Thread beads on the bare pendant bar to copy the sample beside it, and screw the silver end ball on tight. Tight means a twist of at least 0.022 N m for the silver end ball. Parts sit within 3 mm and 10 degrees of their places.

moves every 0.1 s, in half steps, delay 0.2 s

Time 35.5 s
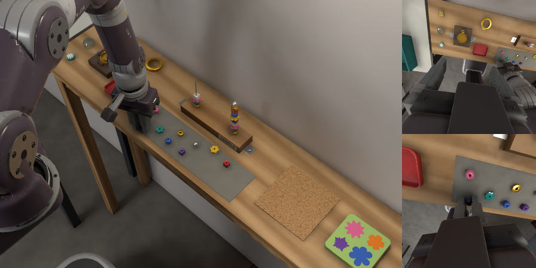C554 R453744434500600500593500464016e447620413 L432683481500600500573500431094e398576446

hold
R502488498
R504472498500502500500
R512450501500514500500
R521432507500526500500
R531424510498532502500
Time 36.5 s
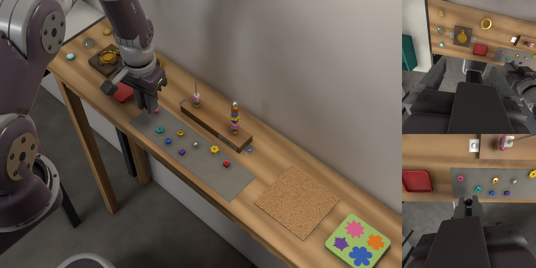C554 R461724437499600501581501441016e452602407 L432683481500600500573500431094e398576446

R564444519498534500500
R568450519500534500500
R568458519500532498500
R555472516500532498500
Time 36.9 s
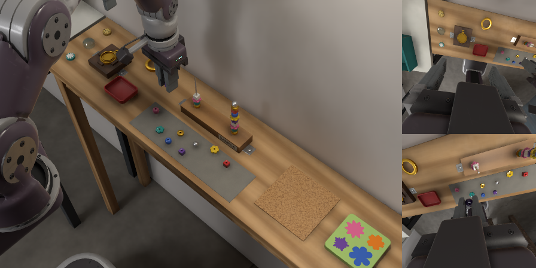C554 R475711441499600500564500423016e458597403 L432683481500600500573500431094e398576446

R537486511500530500500
R518494505500518500500
hold
R500498498
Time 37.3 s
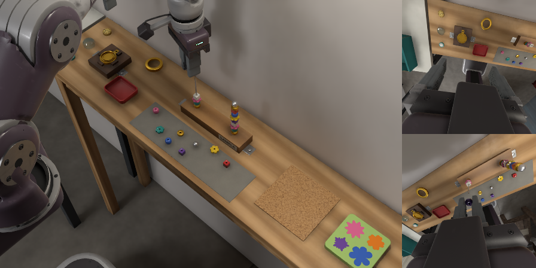C554 R486706445499600500545500411016e462599402 L432683481500600500573500431094e398576446

hold
R498500498
R498512498
R498522498
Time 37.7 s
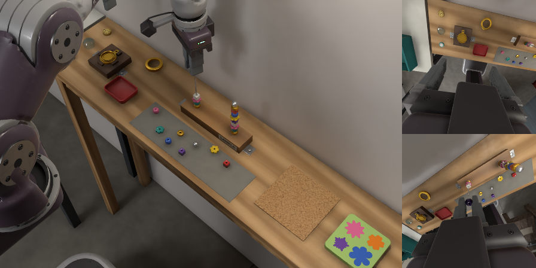C554 R486706445500600500544500410016e462599402 L432683481500600500573500431094e398576446

R498520498502500498500
R498516498
R498512498
R498508498
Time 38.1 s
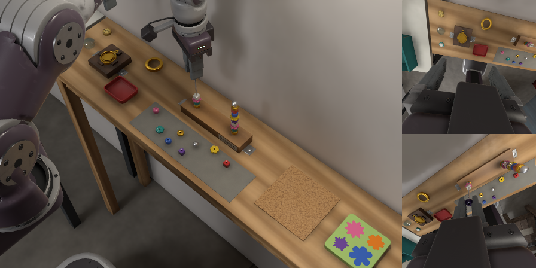C554 R486710445500600500544500410016e462602403 L432683481500600500573500431094e398576446

R500506498
R500506498
R500504498
hold
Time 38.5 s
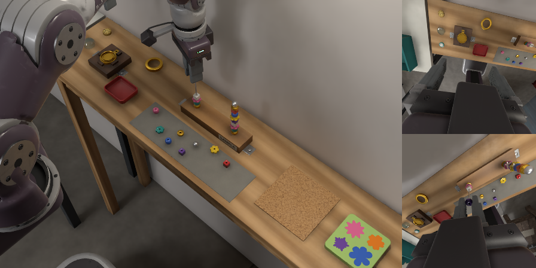C554 R486713445500600500544500410016e463603404 L432683481500600500573500431094e398576446

hold
hold
R500514498
R500530498
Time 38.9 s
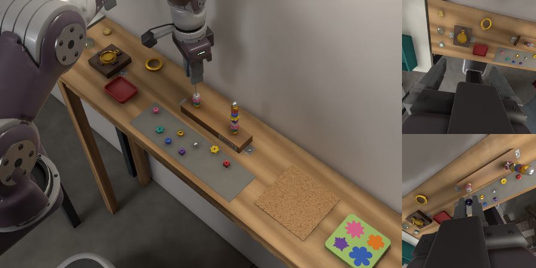C554 R486713445501600500544500410016e463604404 L432683481500600500573500431094e398576446

R500540498500500502500
R500544498
R500542496
R500532496500502498515
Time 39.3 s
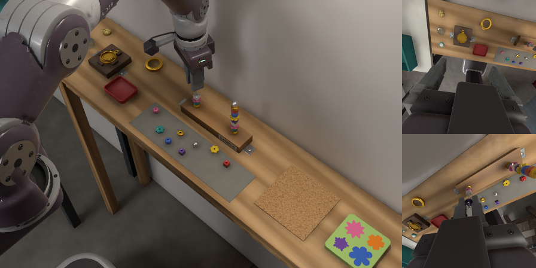C554 R486722445499600500544500410016e464611405 L432683481500600500573500431094e398576446

R500516498502502498512
R498504498502500500500
hold
hold
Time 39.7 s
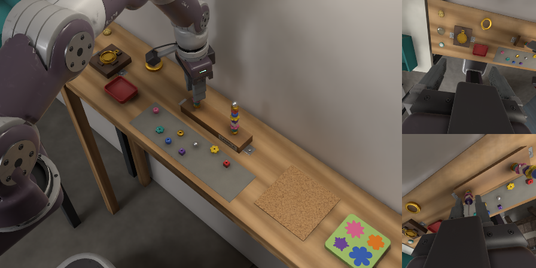C554 R486726445500600500544500410028e464615406 L432683481500600500573500431094e398576446

hold
R483496487
R466496474500498500500
R460496449500490500500
R466498424500482500500
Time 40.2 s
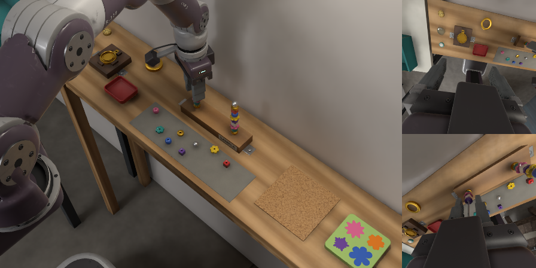C554 R484726443500600500544500410028e463612406 L432683481500600500573500431094e398576446

R498508412500478500500
R534520411500476500500
R563528423498478500500
R574532438498478500500
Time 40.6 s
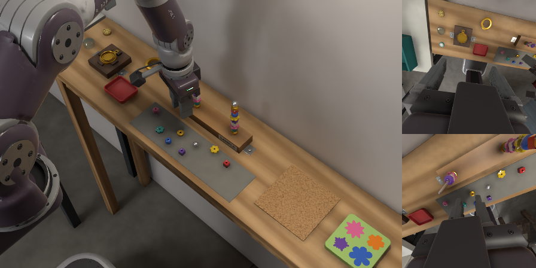C554 R480727427500600501556501417028e467607401 L431683481500600500573500431094e398576446

R559532456498476500500
R534528473500478500500
R515516489500488498500
R504504496500496498500
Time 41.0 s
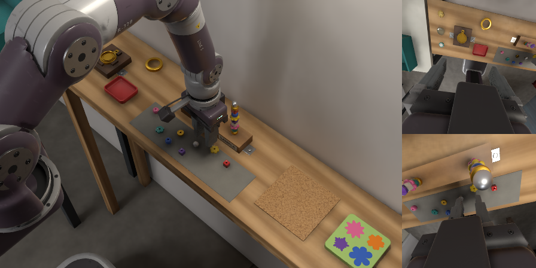C554 R494734416499600500569501428028e477613395 L432683481500600500573500431094e398576446

hold
hold
hold
hold
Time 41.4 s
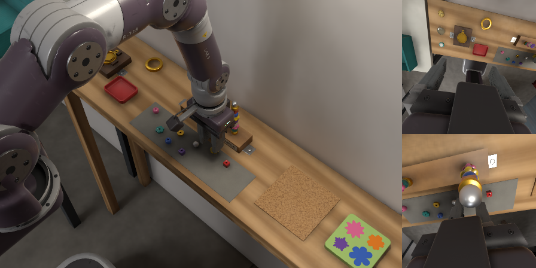C554 R495736415500600500572500431028e477614395 L432683481500600500573500431094e398576446

hold
R498498500
hold
hold
hold
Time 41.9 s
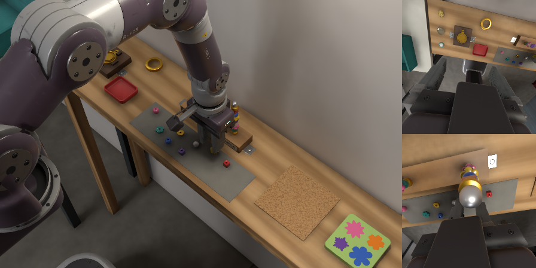C554 R495736415500600500572500431028e477614395 L432683481500600500573500431094e398576446

R500512500
R502526500
R502530498
R500526498
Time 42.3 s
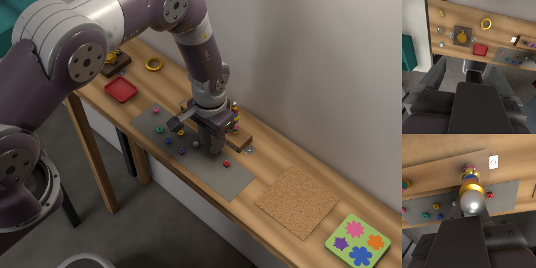C554 R495739415500600500572500431028e477617395 L432683481500600500573500431094e398576446

R500518498
R498508498
R498502498
hold
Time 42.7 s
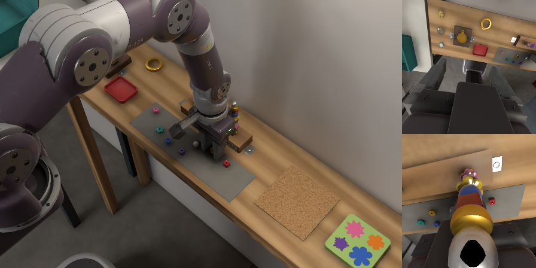C554 R495743415500600500572500431028e478621395 L432683481500600500573500431094e398576446

R500498498500500498472
hold
R498498500500500500500
hold
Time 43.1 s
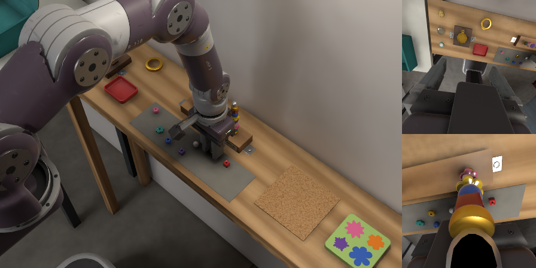C554 R495744415500600500572500431019e478621396 L432683481500600500573500431094e398576446

hold
hold
R496482498
R492462499
R484438507
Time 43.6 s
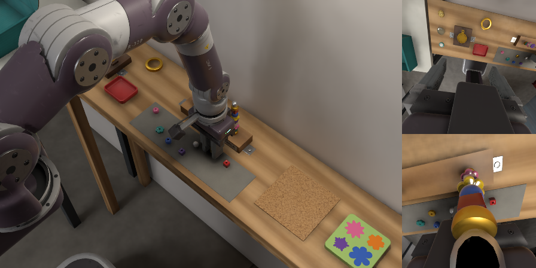C554 R495743415500600500572500431019e477620396 L432683481500600500573500431094e398576446

R479416518500498502500
R476408532500496502500
R475412546
R476418554498498500500
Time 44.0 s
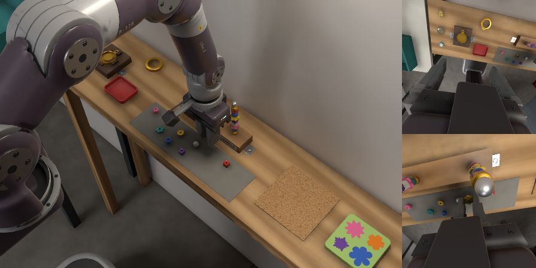C554 R492728418500600501573500431019e472605396 L432683481500600500573500431094e398576446

R476424560498496500500
R479432570
R483444575500498502500
R491464565500498502500
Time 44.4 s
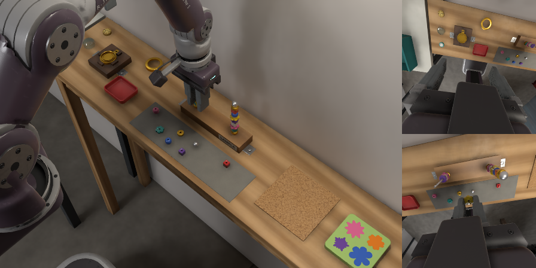C554 R487711431501600500574499433019e464596398 L432683481500600500573500431094e398576446

R496484548
R498494526502498500500
hold
hold
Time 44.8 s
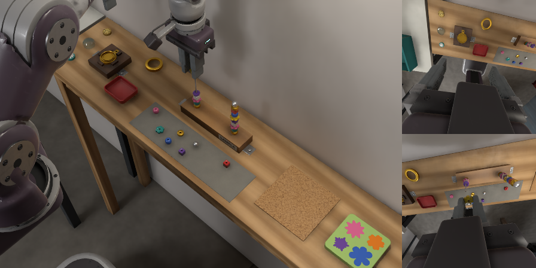C554 R486705444500600499575500434019e462597402 L432683481500600500573500431094e398576446

hold
R500498498
hold
R500508500
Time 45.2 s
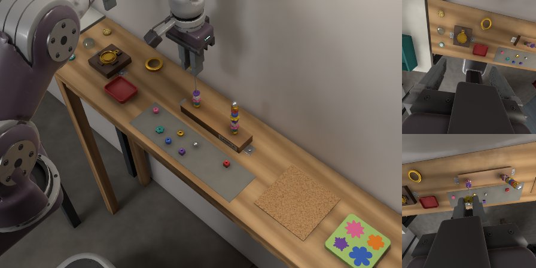C554 R485705444500600500575500434019e462597402 L432683481500600500573500431094e398576446

R498522498
R498528498
R500522498
R500514498
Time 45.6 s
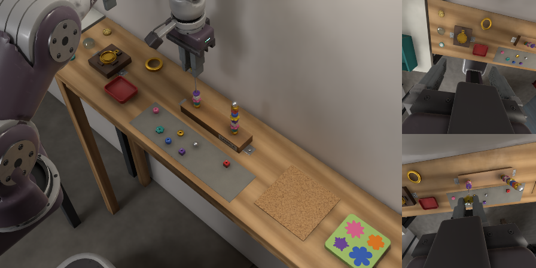C554 R485708444500600500575500434019e462601403 L432683481500600500573500431094e398576446

R498510496
R498508496
R500508498
R500506498
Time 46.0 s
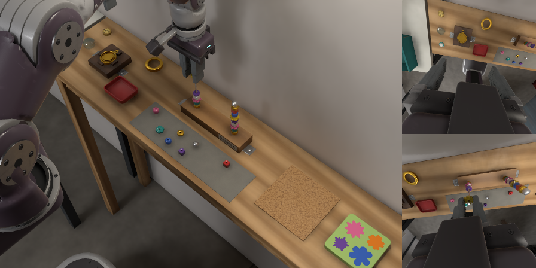C554 R485712444500600500575500434019e462603403 L432683481500600500573500431094e398576446

hold
hold
hold
hold
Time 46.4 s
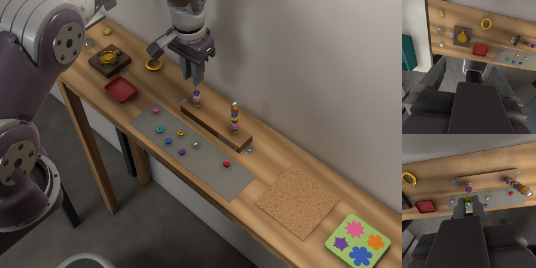C554 R486713444500600500575500434019e463603404 L432683481500600500573500431094e398576446

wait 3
R498518496
R498540494
R500548496
R500544496500500500514
R498526498502500500509
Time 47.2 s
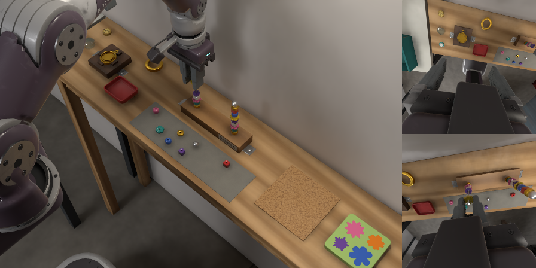C554 R485719444500600500575500434019e463609405 L432683481500600500573500431094e398576446

hold
hold
hold
hold
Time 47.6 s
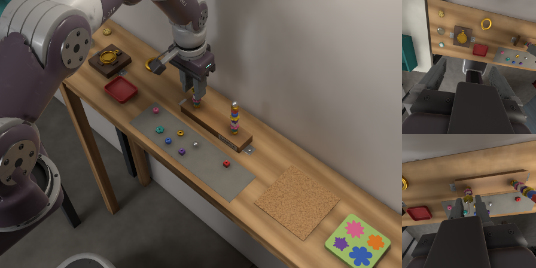C554 R485724444500600500575500434028e464612405 L432683481500600500573500431094e398576446

hold
R489496485
R476496468
R460504447500502500500e492470499 Le502504502
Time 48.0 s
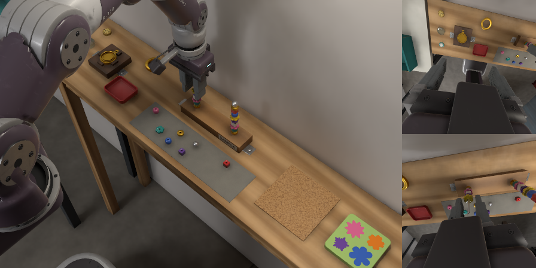C554 R484724442500600500575500434028e463611405 L432683481500600500573500431094e398576446

R449514430
R444532424500504500500
R447546430
R464550450498504500500
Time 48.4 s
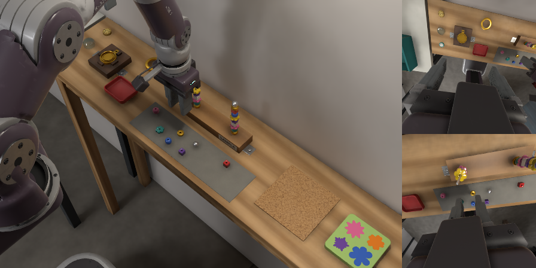C554 R474727429500600501574500433028e461606404 L432683481500600500573500431094e398576446

R482542473498504500500
R493524486
R498506494
hold
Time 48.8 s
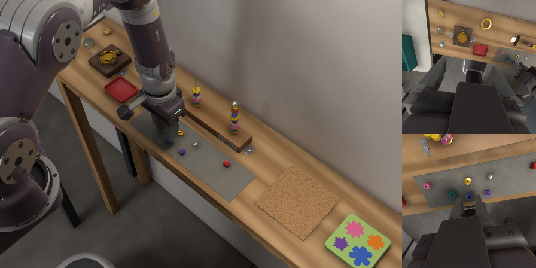C554 R469736422500600500573500431028e460612406 L432683481500600500573500431094e398576446

hold
R500510500
R500522500
R500526500
